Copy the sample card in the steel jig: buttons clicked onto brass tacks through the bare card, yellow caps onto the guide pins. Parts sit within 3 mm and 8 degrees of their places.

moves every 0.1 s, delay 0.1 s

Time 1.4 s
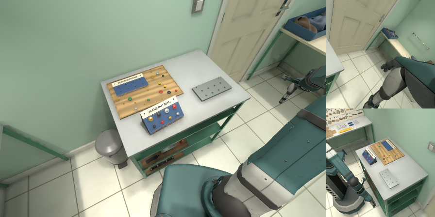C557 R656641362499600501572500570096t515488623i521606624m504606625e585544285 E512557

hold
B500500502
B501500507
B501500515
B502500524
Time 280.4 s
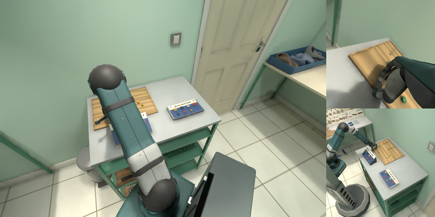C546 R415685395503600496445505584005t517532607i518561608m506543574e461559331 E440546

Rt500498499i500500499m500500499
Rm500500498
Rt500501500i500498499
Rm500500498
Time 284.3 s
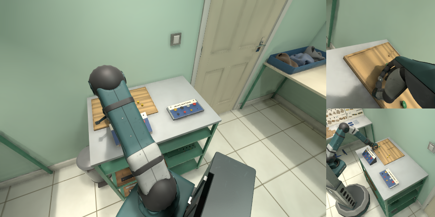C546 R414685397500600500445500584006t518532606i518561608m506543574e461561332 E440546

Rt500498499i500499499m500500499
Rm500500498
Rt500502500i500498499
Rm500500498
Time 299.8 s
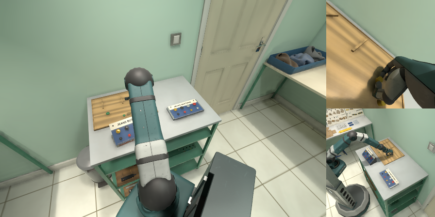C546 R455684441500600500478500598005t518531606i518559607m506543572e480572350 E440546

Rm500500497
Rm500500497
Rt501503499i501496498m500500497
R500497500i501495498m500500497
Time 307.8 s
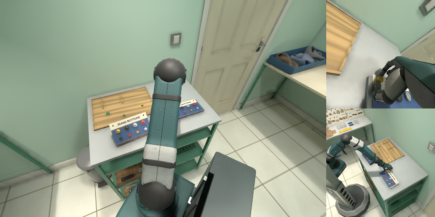C546 R515681426500600500516500599011t518528606i519565607m506544567e506560342 E440546

R500499499m500500506
R500496499m500500504
R500494500
R500492500m500500502
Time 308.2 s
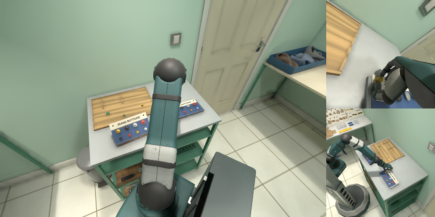C546 R515680426500600500516500599011t518528606i518565608m506543573e506560341 E440546

R499490500
R493487501500498500500
R485486502500497500500
R474488504500496501500
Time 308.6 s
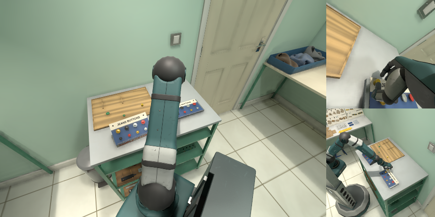C546 R512675426500600500514500599011t518528606i518565608m506544574e504557339 E440546

R465492505500496502500
R455497506500498505500
R449500507501501508500
R445501508501503510500
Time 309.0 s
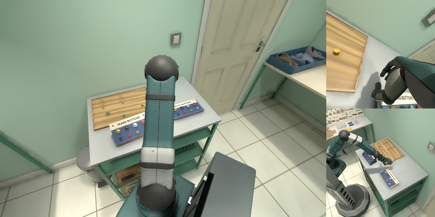C546 R495673429494600501511500599011t518528606i518565608m506544574e497557339 E440546

R444500508501504510500
R446501507501502509500
R452503506501500507500
R460508505501498504500
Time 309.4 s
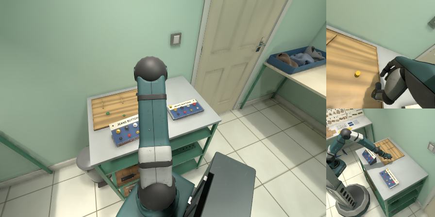C546 R474674432482598502514500599011t518528606i518565608m506544574e489559341 E440546

R469511504501497502500
R480513502
R488512501500499501500
R495508500
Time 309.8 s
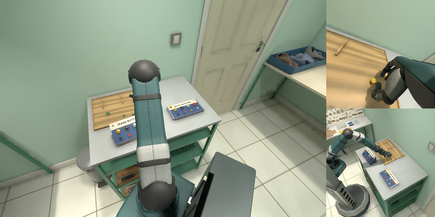C546 R465679433480598502511500599011t518528606i518565608m506544574e485563344 E440546

hold
hold
hold
hold
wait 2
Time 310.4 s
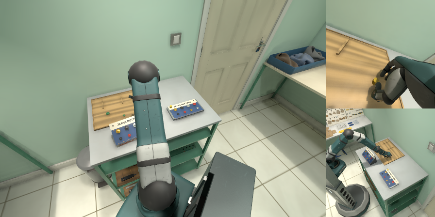C546 R465680433479598502511500599011t518528606i518565608m506544574e485563344 E440546

R497504501500499500500
R494508502
R494510502
R497509501
R499506500
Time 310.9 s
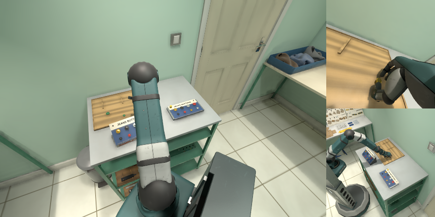C546 R463683433479598502510500600011t518528606i518565608m506544574e484566346 E440546

R500503500
R500502500
hold
Rt500505500i501495500
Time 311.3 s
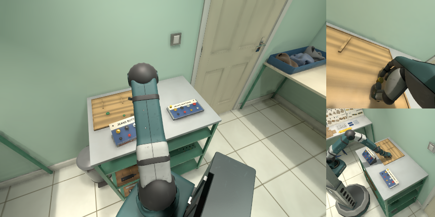C546 R463684434479598502510500600011t518528606i518565608m506544574e484567347 E440546

hold
Ri501494500
Ri500494500
Rt500498499i500499499
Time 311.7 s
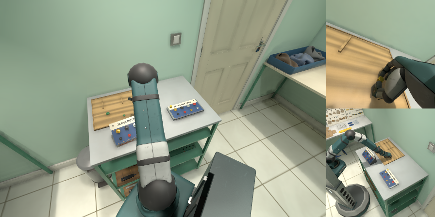C546 R463684434479598502510500599005t518532607i519560609m506544574e484567347 E440546

Rt500500499i500498498m500500497
Rt500501498
Rt500504499i500497499m500500497
Rm500500497
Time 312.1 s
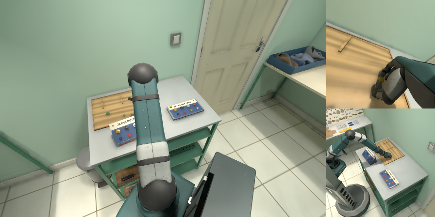C546 R463684434479598502510500599005t518532606i518559607m507544572e484567347 E440546

Rm500500497
Rt500502499m500500497
R500498500t500503499i501496498m500500497
R500496500i501495498m500500497
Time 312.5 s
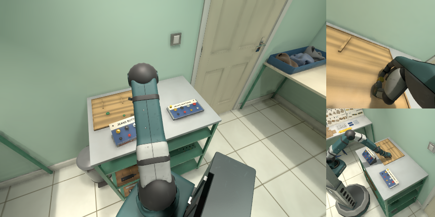C546 R463684434479598502510500599004t518533606i518559608m507544568e484566347 E440546

R501491500t500504498m500500497
R502484500m500500497
R509477501501501500500
R519475502500503500500
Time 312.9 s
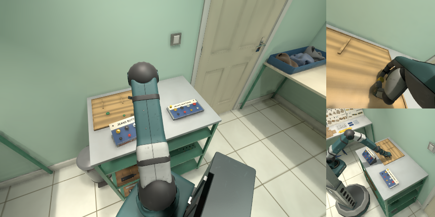C546 R463679434479598502510500599004t518533606i518559608m507544565e485563344 E440546

R532479504500506500500i501494497m500501498
R544487505500508500500
R552494505500509500500
R557497505500510500500
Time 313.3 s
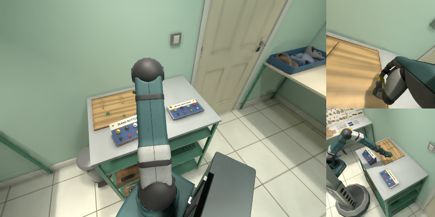C546 R478672435480598504519500598004t518533606i518559608m507545563e492559342 E440546

R558499505500511500500
R559500506500511500500
R560500506500510500500
R561500506500510499500
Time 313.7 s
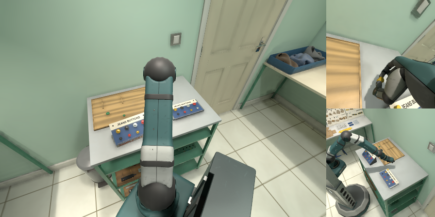C546 R501672438480598507534500594004t518533606i518559608m507545563e501560342 E440546

R561500506500510499500
R560501506500510500500
R559500505500510500500
R559499504500509500500
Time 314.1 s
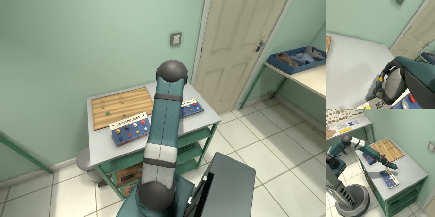C546 R525672440481598510547500588004t518533606i518559608m507545563e511563343 E440546

R557499504500509499500
R552501503500508499500
R545504502500507500500
R537506501500505500500
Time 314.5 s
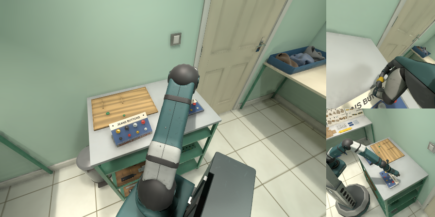C546 R546672442483598512557500582004t518533606i518559608m507545563e519568344 E440546

R527509501501504499500
R517511501
R509509501
hold
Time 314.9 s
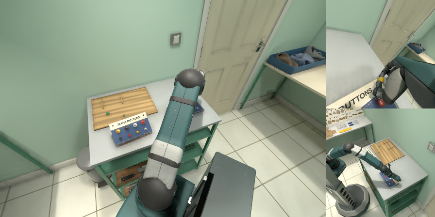C546 R556676443484598513561500579004t518533606i518559608m507545563e523572346 E440546

R501501499
hold
hold
hold
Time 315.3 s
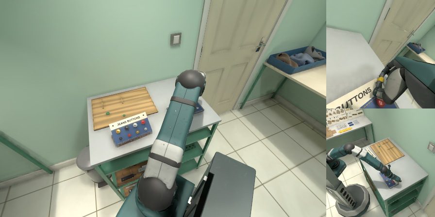C546 R557676443484598513561499579004t518533606i518559608m507545563e523572346 E440546

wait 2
R501502501500501501500
R502505501
R501506501
R500504500
hold
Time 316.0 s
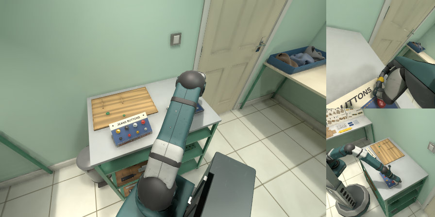C546 R557678443483598513562500579004t518533606i518559608m507545563e524574347 E440546

hold
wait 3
R501500500
R501501500
hold
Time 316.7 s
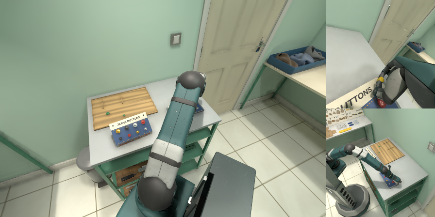C546 R557679443483598513562500579004t518533606i518559608m507545563e524574347 E440546

R500502500
R500503500
R500504500
R500505500
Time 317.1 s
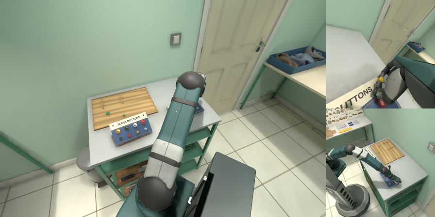C546 R557680443483598513562500579004t518533606i518559608m507545563e524575347 E440546

R500503500
hold
hold
hold
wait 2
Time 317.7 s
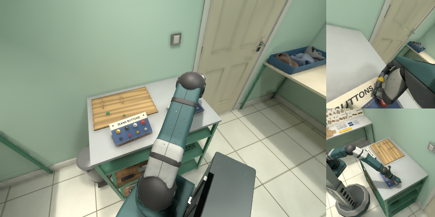C546 R557680443484598513562500579004t518533606i518559608m507545563e524575347 E440546

R500501500t500507497i502491495m500500501
R500502500t500511495i502487493
R500503500t500512494i502486492
R500505500
R500508500
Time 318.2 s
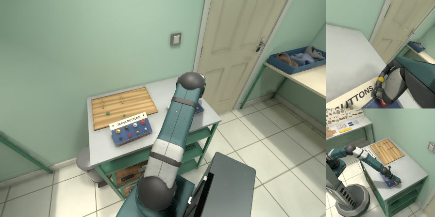C546 R557681443484598513562500579004t517533606i523558608m507545563e524575348 E440546

R500509501t503512494i495490493m500500499
R501508500t504511495
R501509500499500500500
hold
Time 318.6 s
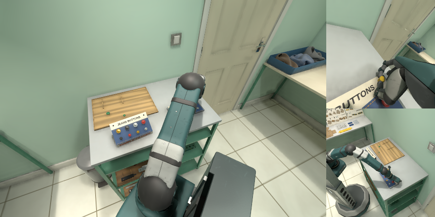C546 R557682444484598514561499579002t515534606i521557608m507545563e525576348 E440546

R503509499
hold
R503509498
hold
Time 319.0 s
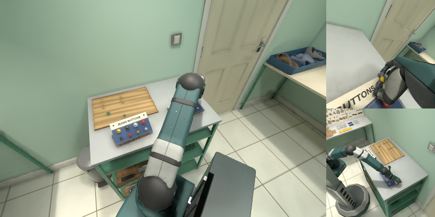C546 R557682444484598513561499579003t517533606i520558607m507545563e525576349 E440546

R503508498
R502508498
R502505498t500510494i500490495
R501502498t499509495i500491496
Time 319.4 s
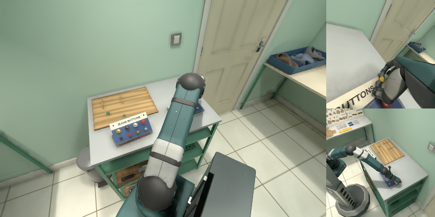C546 R557682444484598513561499579003t520533607i520557607m507545563e525576348 E440546

R501500498i501492496
R502499497t499506496i501494497
R502498498t499502499i500498499
Rt499499500i499501500
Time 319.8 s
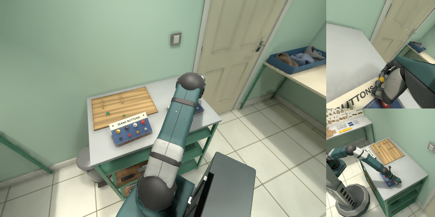C546 R557682443484598513561500579003t521533607i519558607m507545563e525576348 E440546

Rt500496501i500503499
Rt499495501i500505500
R499500500i500504500
R498500500t499497499
